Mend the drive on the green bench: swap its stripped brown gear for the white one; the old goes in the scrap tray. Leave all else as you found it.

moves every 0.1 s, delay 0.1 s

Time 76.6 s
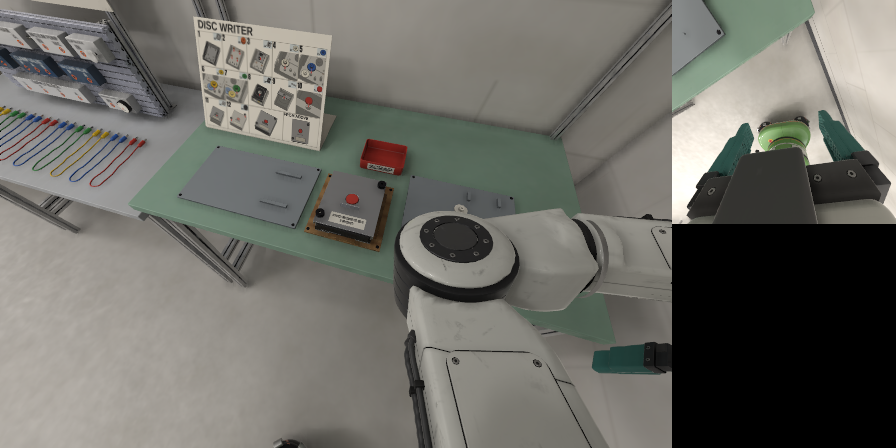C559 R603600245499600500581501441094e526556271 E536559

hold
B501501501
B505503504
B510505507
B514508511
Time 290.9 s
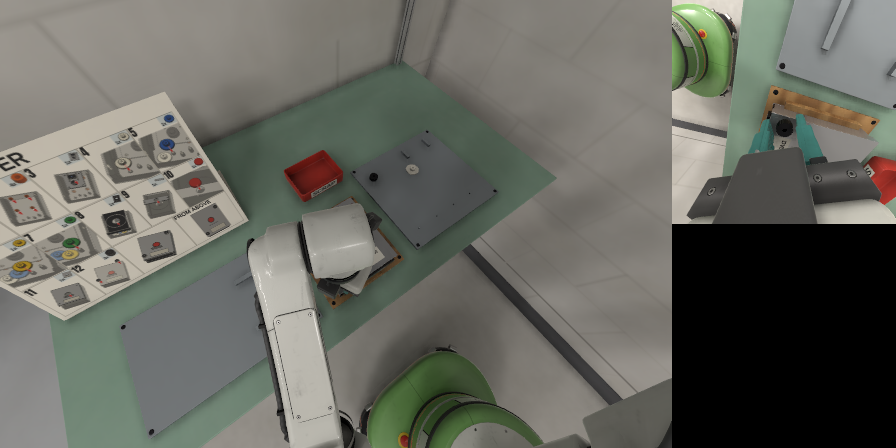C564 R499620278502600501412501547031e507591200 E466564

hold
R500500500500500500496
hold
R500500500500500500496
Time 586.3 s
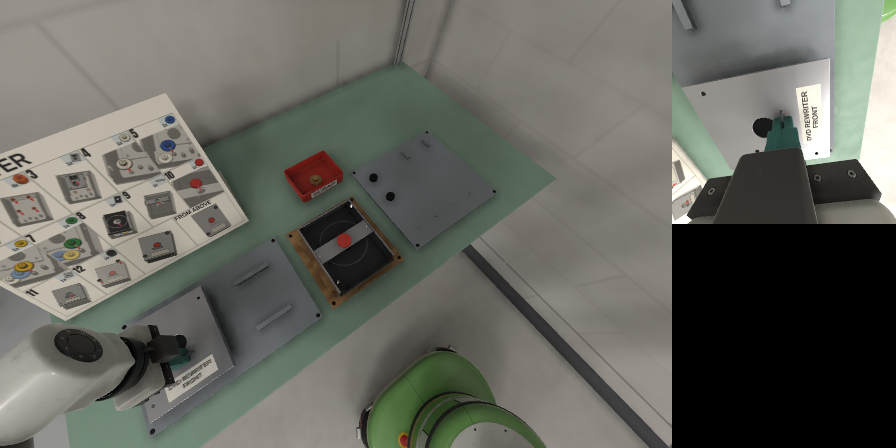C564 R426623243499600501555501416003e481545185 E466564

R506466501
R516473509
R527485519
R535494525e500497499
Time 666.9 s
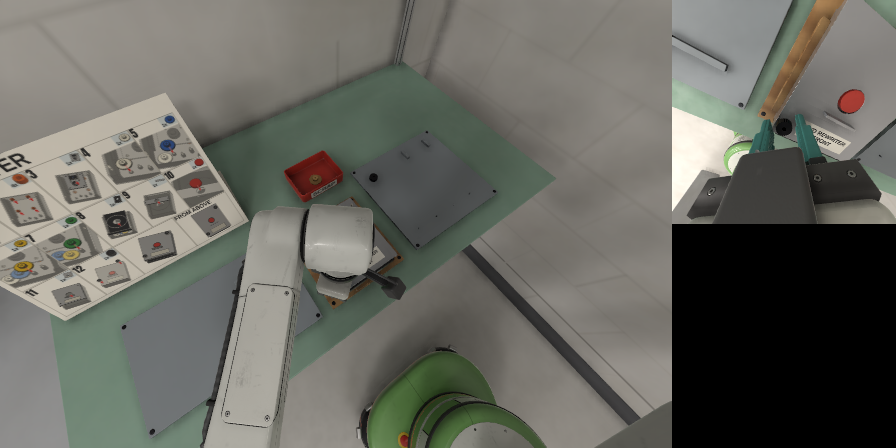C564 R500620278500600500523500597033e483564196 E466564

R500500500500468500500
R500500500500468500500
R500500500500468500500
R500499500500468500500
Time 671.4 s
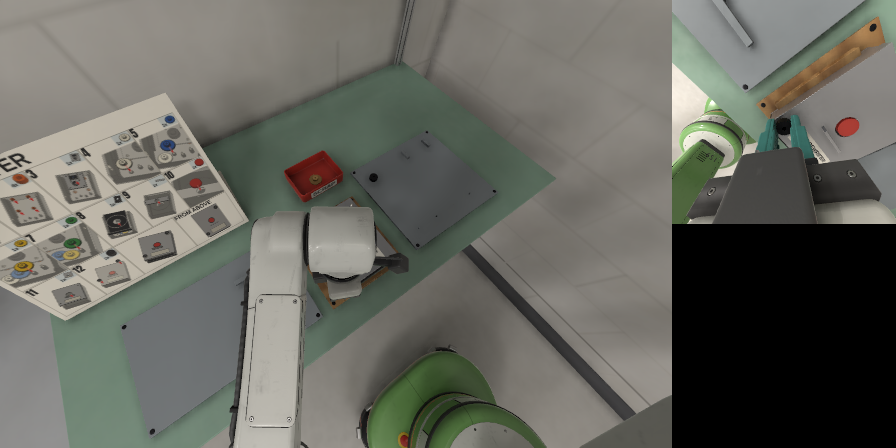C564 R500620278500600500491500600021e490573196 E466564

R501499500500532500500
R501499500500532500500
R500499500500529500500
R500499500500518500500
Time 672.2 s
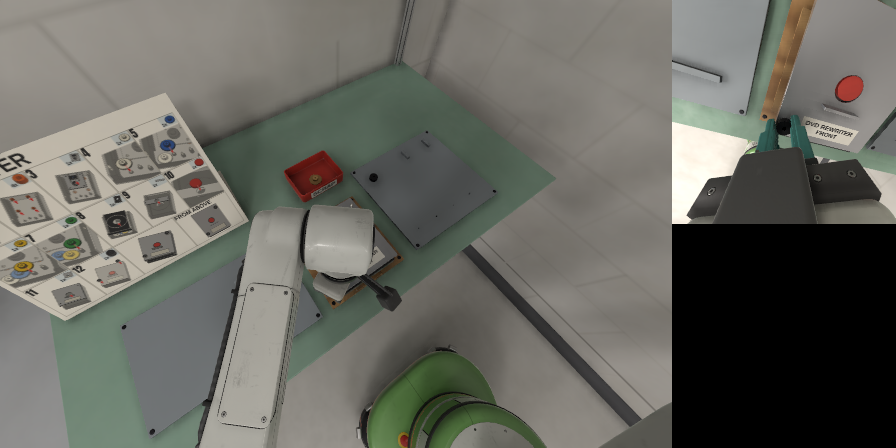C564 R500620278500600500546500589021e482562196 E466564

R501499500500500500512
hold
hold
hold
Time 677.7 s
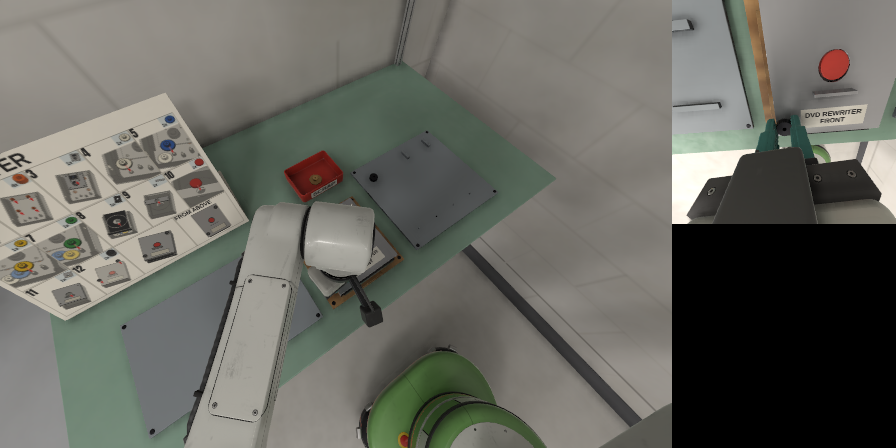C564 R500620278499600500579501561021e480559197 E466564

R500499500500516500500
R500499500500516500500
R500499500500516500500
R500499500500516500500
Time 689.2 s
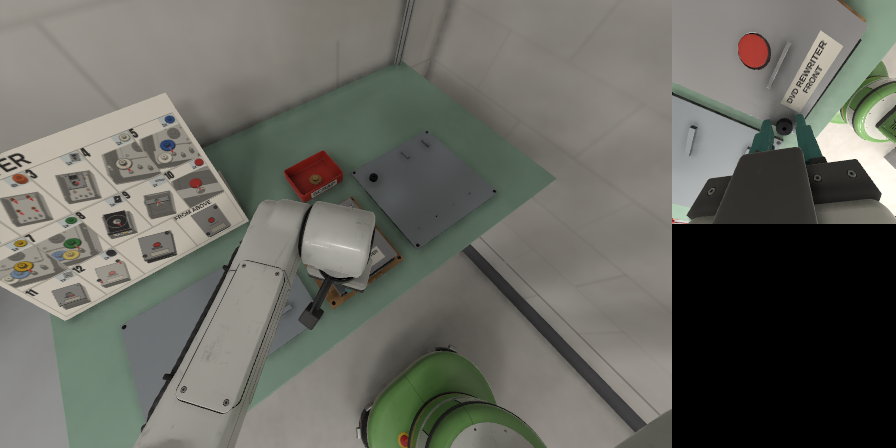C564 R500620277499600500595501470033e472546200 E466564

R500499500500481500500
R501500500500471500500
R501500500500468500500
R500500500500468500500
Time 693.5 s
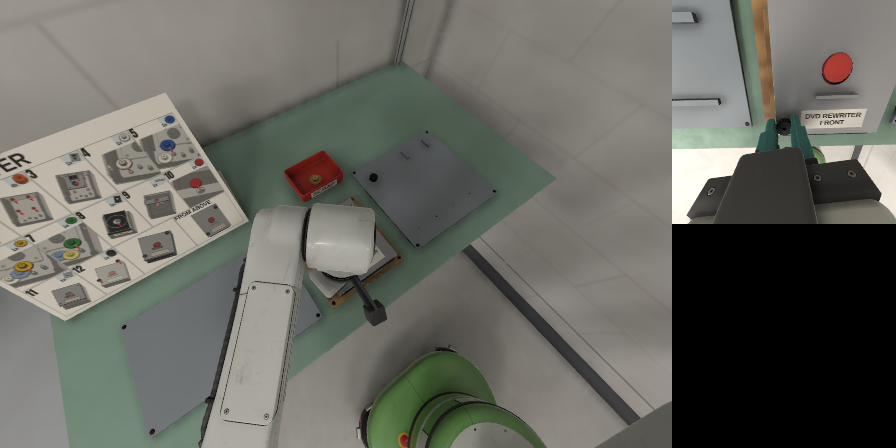C564 R500620278499600500573501568021e483563196 E466564

R500500500500520500500
R500500500500529500500
R500500500500532500500
R500500500500532500500
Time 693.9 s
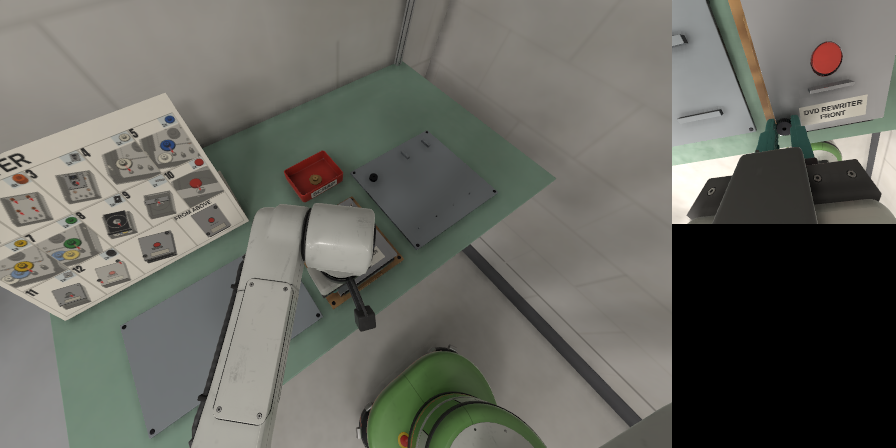C564 R500620278499600500587501548021e480559197 E466564

R501500501500532500500
R501500501500532500500
R501500500500532500500
R500500500500532500500
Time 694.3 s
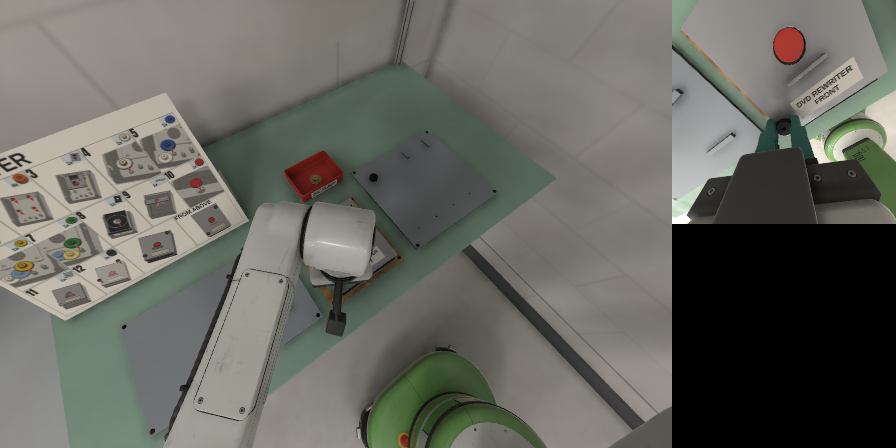C564 R500620278499600501600501504021e476552199 E466564

R500500500500525500500
R501500500500513500500
hold
hold
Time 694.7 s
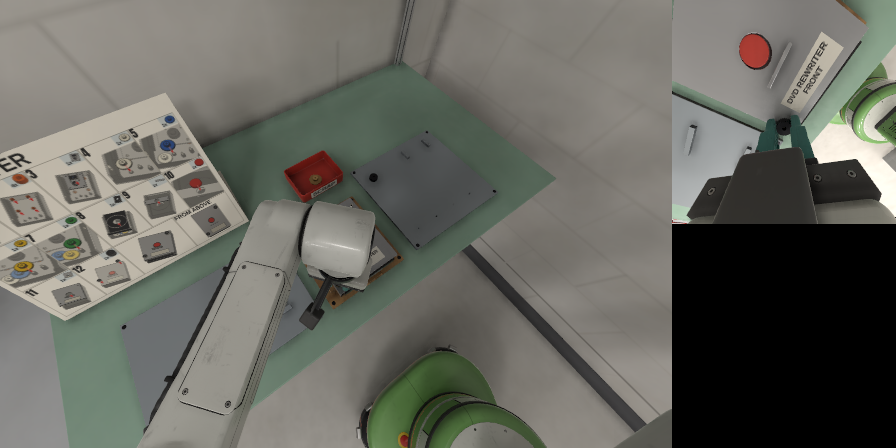C564 R500620277499600501595501470021e473546200 E466564

R500500500500500500514
R500500500500500500512
hold
hold
hold
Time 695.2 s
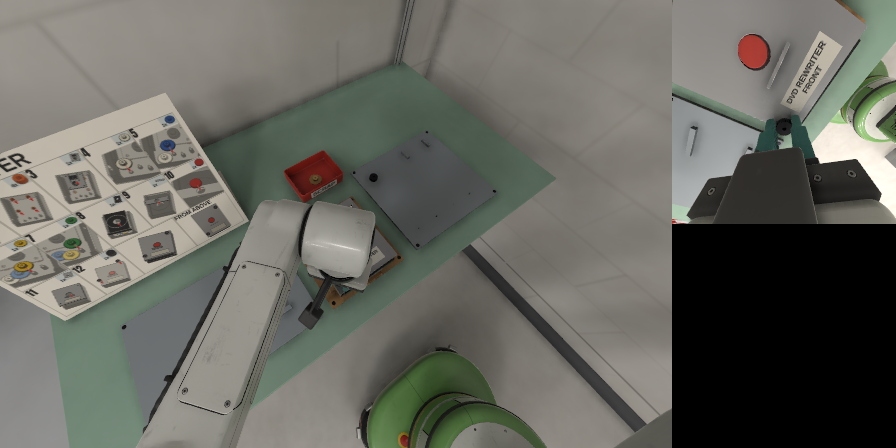C564 R500620277499600501595501469027e473546200 E466564

hold
hold
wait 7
R500499500500493500500
R500499500500481500500
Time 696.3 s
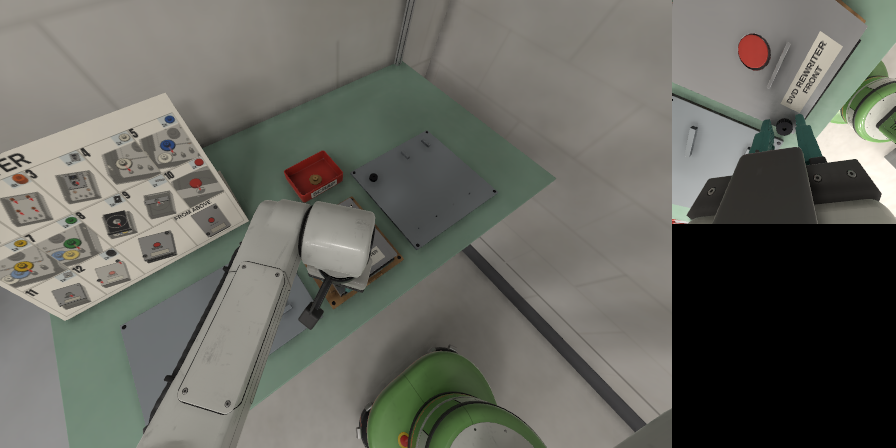C564 R500620277499600501596501470033e473546200 E466564

R501500500500471500500
R501500500500468500500
R500500500500468500500
R499500500500468500500
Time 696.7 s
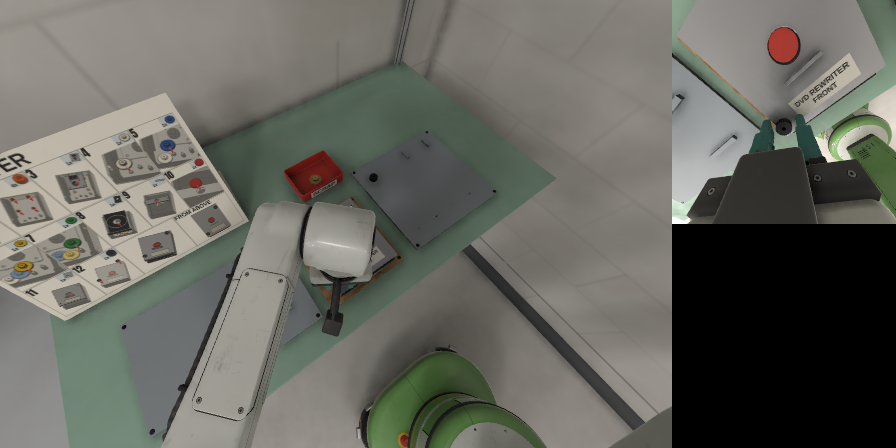C564 R500620278499600500599501510033e476552198 E466564

R500500500500468500500
R500500500500468500500
R500500500500468500500
R500500500500468501500
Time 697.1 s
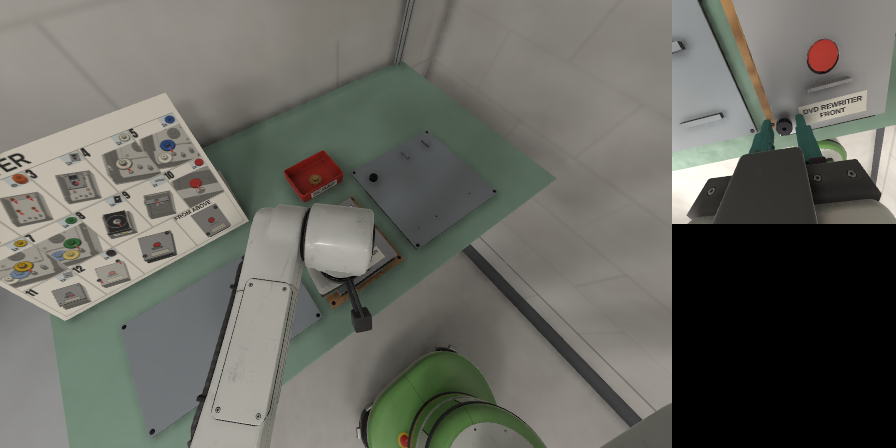C564 R500620278499600500584501554033e481560197 E466564

R501499500500468500500
R501500500500468500500
R500500500500468500500
R500500500500468500500
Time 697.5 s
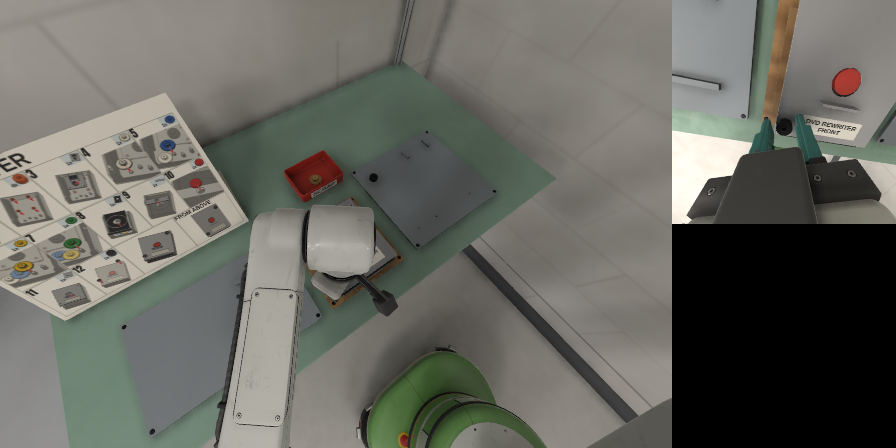C564 R500620278499600500551500586033e486568196 E466564

R500499500500468500500
R500499500500468500500
R500500500500468501500
R501500500500468501500
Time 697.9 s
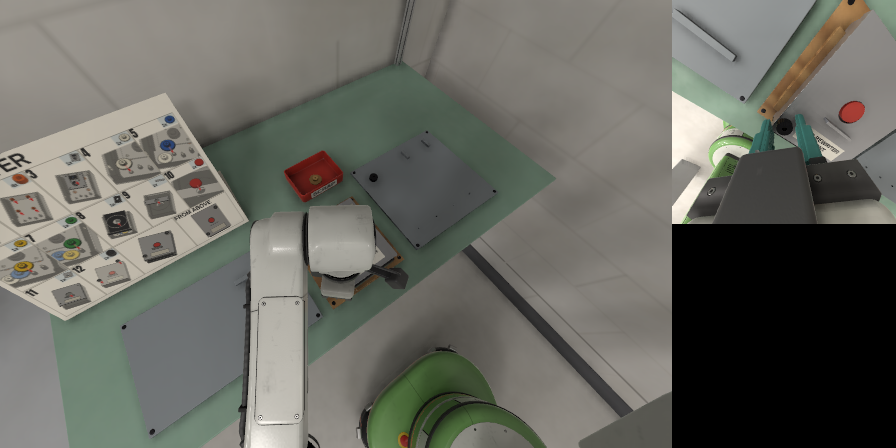C564 R499620278499600500507500600033e493577196 E466564

R500500500500468500500
R500500500500468500500
R500500500500468500500
R500500500500468500500
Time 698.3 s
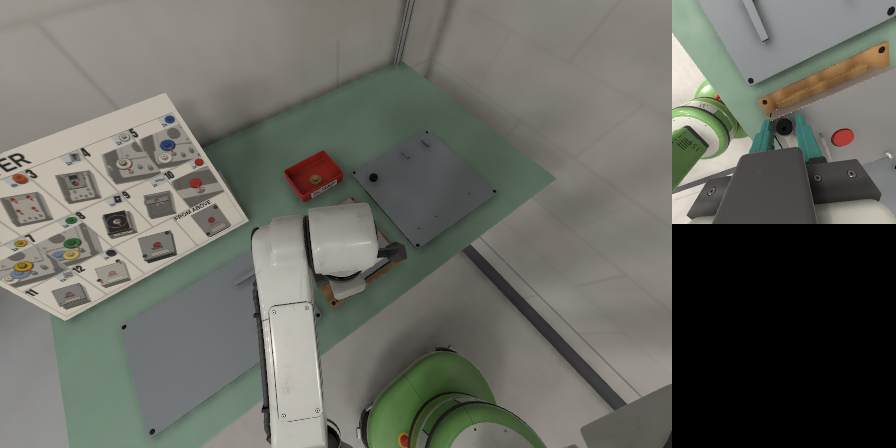C564 R499620278499600499461500592033e500585198 E466564

R500500500500469500500
R500499500500469500500
R500499500500468500500
R500500500500468500500
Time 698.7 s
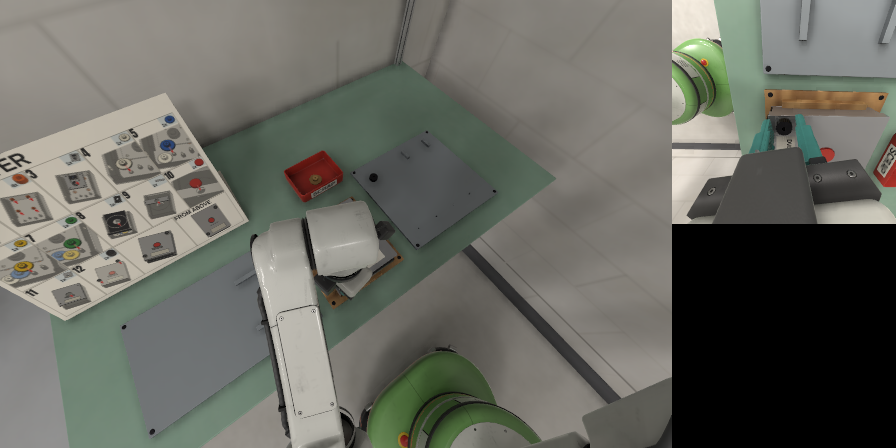C564 R499620278500600499424500565033e506591201 E466564

R500500500500468500500
R501500500500475500500
R501500500500487500500
hold
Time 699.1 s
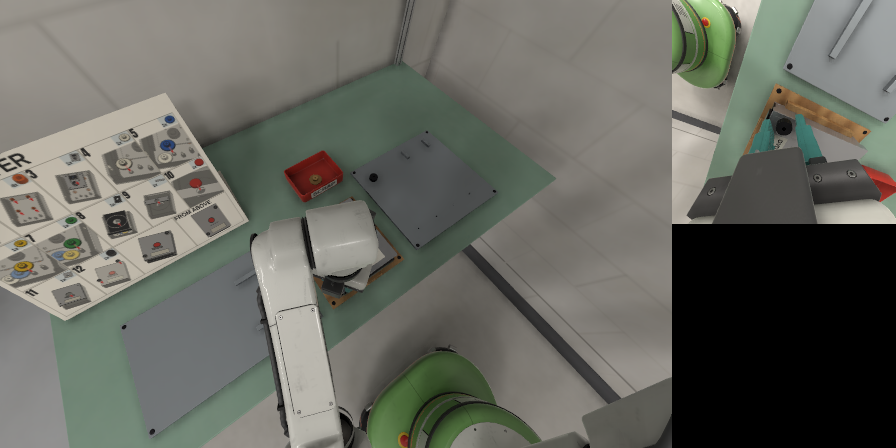C564 R499620278500600499405500531033e506591201 E466564

hold
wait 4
R500500499500500500496
hold
R500499500
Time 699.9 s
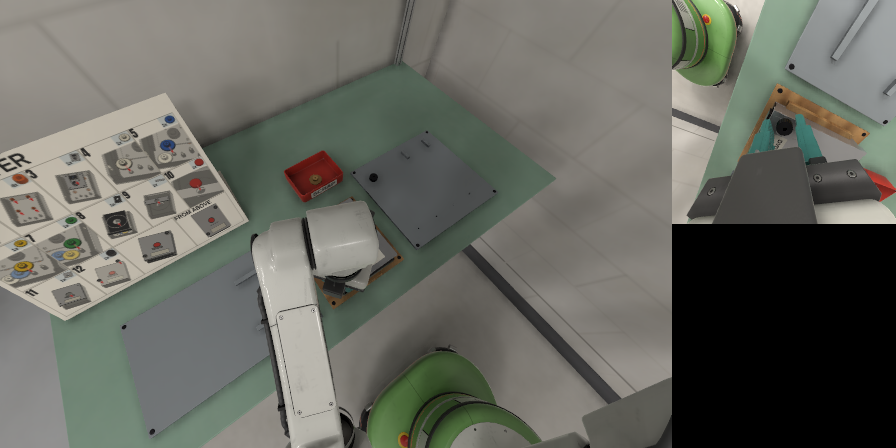C564 R499620277500600499405500530033e506591201 E466564

hold
hold
R500500500500500500496
hold
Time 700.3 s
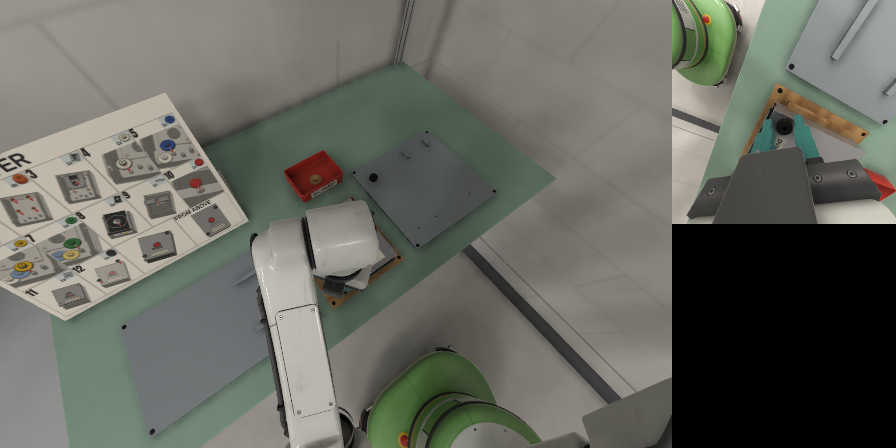C564 R499620278500600499405500530025e506591201 E466564

R500500500500500500496
hold
R500500500500500500496
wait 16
R500500500500509500500
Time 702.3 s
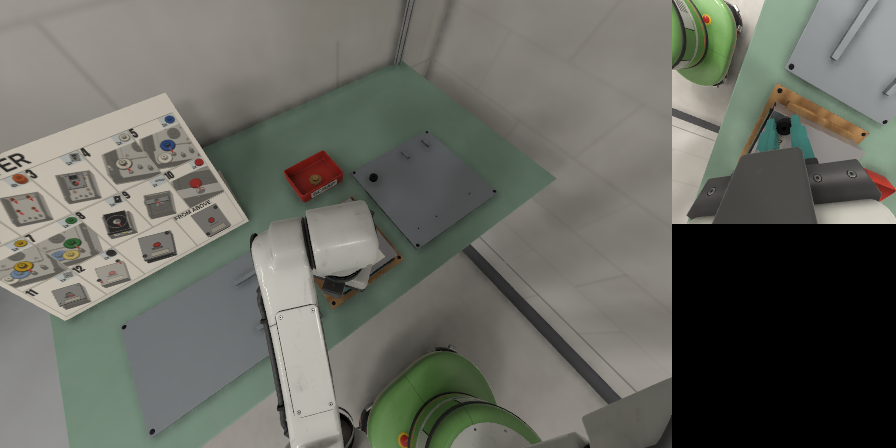C564 R499620278500600499405500530021e506591201 E466564

R500500500500525500500
R500500500500537500500
R500500500500541500500
R500500500499541500500
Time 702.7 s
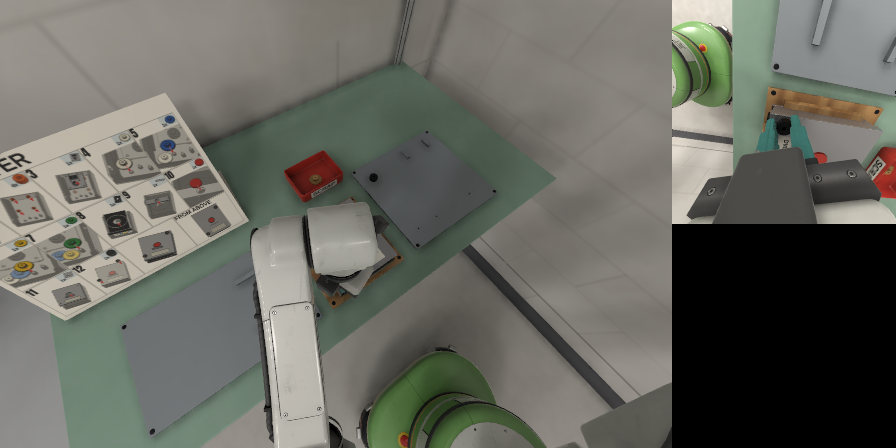C564 R499620278500600499422500563021e501586199 E466564

R500500500499541500500
R500500500500542500500
R501500500500542500500
R501500500500541500500
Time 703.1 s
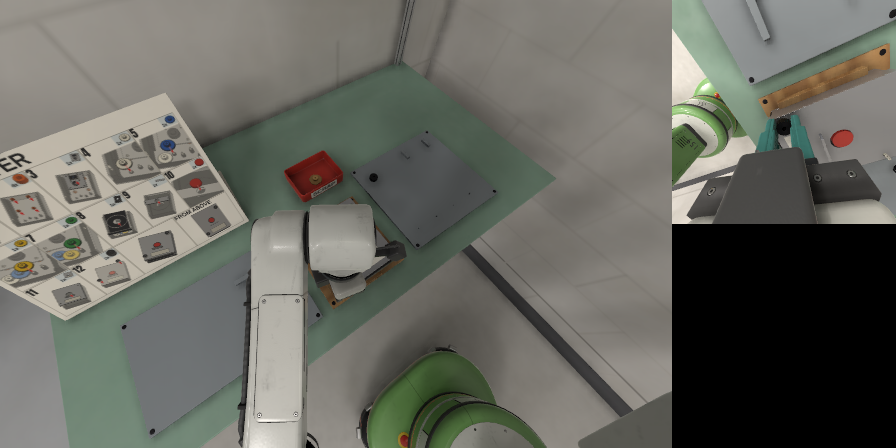C564 R499620278500600499472501596021e492576197 E466564

R501500500500541500500
R500499500500541500500
R500499500500541500500
R500499500500542500500
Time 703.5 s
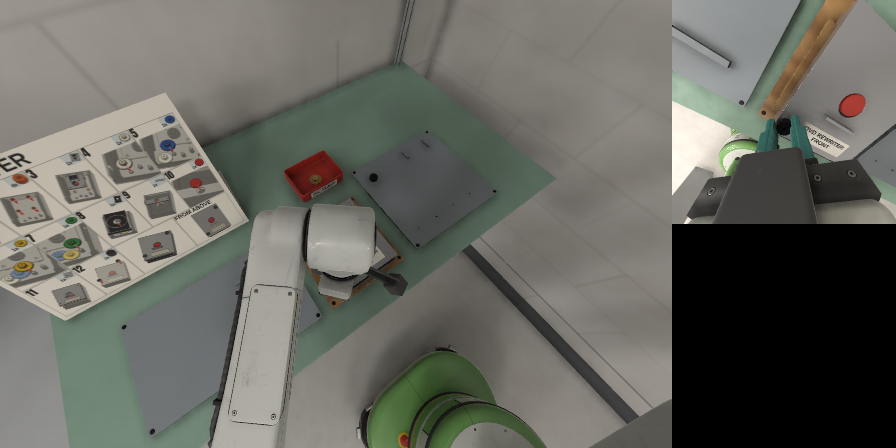C564 R500620278499600500530501595021e485566196 E466564

R500499500500542500500
R500499500500541500500
R500499500500541500500
R500499500500541500500
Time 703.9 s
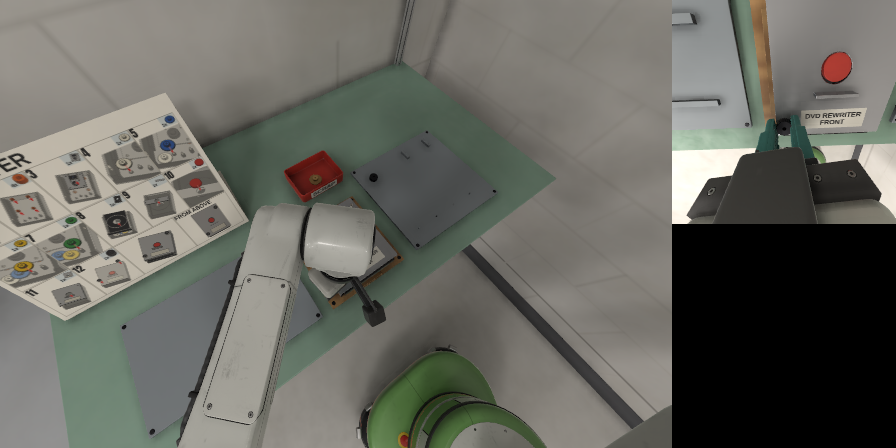C564 R500620278499600500579500562021e478556197 E466564

R501499500500541501500
R501499500500541501500
R501499500500542500500
R500499500499542500500
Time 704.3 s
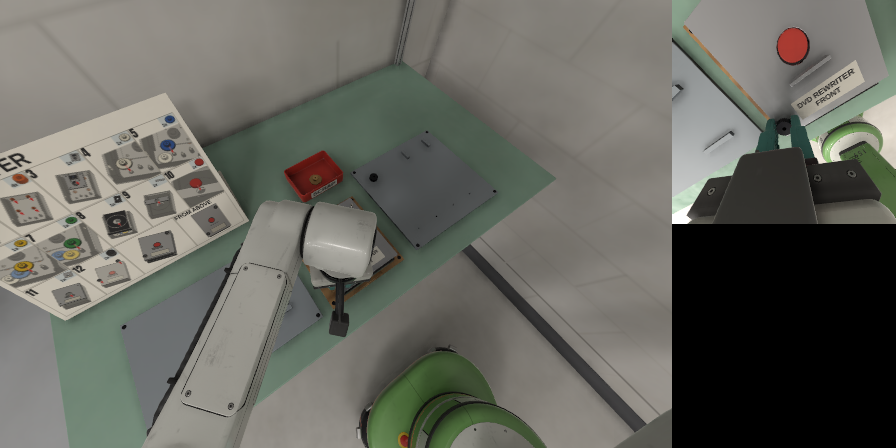C564 R500620278499600501600501507021e473547200 E466564

R500499500499533500500
R500499500500516500500
hold
hold
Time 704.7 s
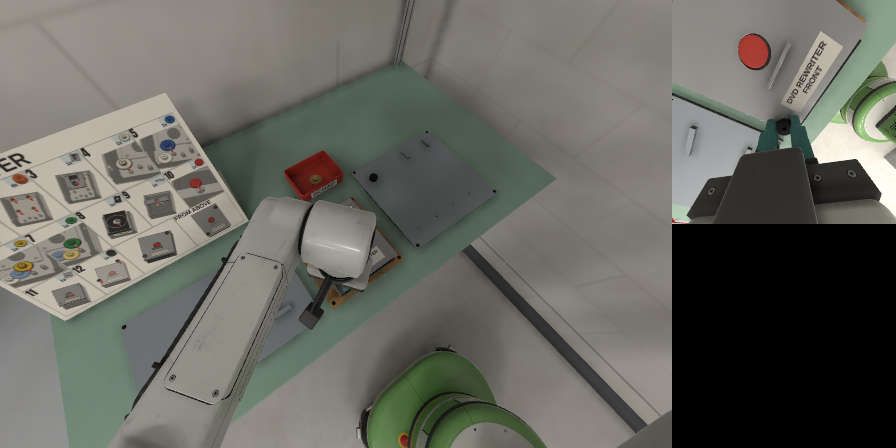C564 R500620277499600501595501470021e470540203 E466564

R500500500500500500515
R500500500500500500512
hold
hold
hold
